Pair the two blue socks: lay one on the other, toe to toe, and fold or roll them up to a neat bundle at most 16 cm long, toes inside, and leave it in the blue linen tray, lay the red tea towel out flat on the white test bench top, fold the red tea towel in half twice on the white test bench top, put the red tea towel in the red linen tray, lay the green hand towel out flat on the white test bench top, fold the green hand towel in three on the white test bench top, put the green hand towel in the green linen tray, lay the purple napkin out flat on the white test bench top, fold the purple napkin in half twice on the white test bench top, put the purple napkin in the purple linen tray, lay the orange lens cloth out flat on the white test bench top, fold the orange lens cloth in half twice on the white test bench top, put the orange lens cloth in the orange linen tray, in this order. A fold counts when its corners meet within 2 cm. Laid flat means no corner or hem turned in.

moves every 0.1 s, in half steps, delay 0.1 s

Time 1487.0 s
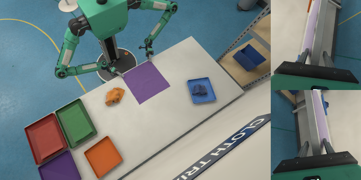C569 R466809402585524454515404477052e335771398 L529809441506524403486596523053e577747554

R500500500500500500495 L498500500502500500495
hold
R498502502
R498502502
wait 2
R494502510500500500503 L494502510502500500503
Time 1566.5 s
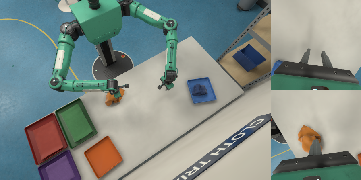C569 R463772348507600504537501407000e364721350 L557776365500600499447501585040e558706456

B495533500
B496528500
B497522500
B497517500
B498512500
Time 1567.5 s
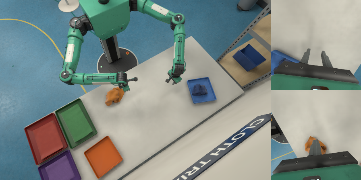C569 R476772359507600505537502407000e379721363 L570776376500600500447500585040e573706469

hold
hold
hold
R496502502500506500500 L492498514498500502500
R494506504500514502500 L486496528496500504500
R492510506500520502500 L480496544494500506500
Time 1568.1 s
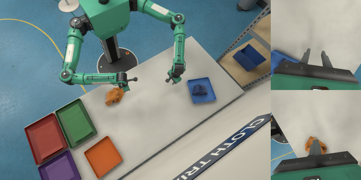C569 R476772359507600505535502406000e379722363 L569776378499600499447501585040e575706472

R492512508498526502500 L476496554494500508504
R490514506498530502500 L472498560494500510500
R488514506500530504500 L472498560494500510497e530500560
R488516506500530504500 L470496560492500510500e528498558
R488516506500530502500 L470494558494500508500
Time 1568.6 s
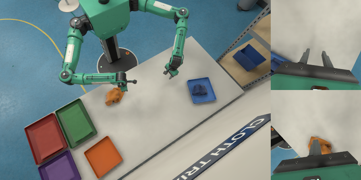C569 R473776360505600502510502400000e377723363 L562775392492599492447502585041e584706489

R490516506500530502500 L470496560494500508500
R488518506500528504500 L470502560494500510500
R490514506500528504500 L470498558492500510500
R488514506500530502500 L468500558492500510500
R488516506500530502500 L466500556494500510500
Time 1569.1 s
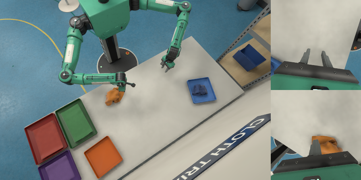C569 R471781361503600501485502401000e376725364 L555775406485598486447504585041e589707502

R488516504498530502500 L464502554494502510500e510504548
R488516504498530504500 L464504554494502508500e508502546
R488516506500530504500 L462506554494500508500e508508546
R488518506500528502500e498510500 L460506552494500510500e506512546
R488520504500530500500e496508502 L460506550494502510500e504510544
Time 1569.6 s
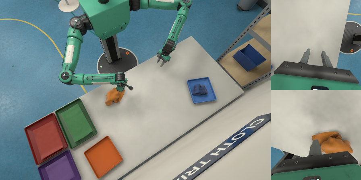C569 R468786362500600500456500410000e374729364 L545777422477595480447505584041e592710520

R488522504500530500500 L462506552494502508500
R490526504500530500500 L462508552494500508500
R490528504500530500500 L462508552494500508500
R490528504500528500500 L460508552492500508500
R492534504500522500500 L460508552492502508500
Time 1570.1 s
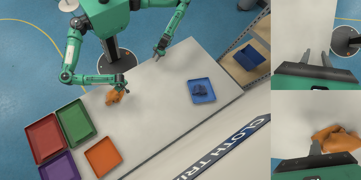C569 R465793363500600500433500426000e372732366 L535779435469592474447506584041e592712533

R494540506500514500500 L462506552494502508500
R498540504500508500500 L468506542496500508500
R498530500 L476504530496500506500
R498518500 L486502516
hold
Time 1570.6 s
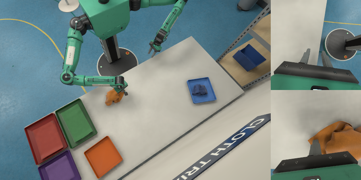C569 R464802364500600500426500433000e372737367 L527781446464588470447507584041e591714542

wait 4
R498500502 L498498502
R498502502
R498504502
hold
hold
R504504504
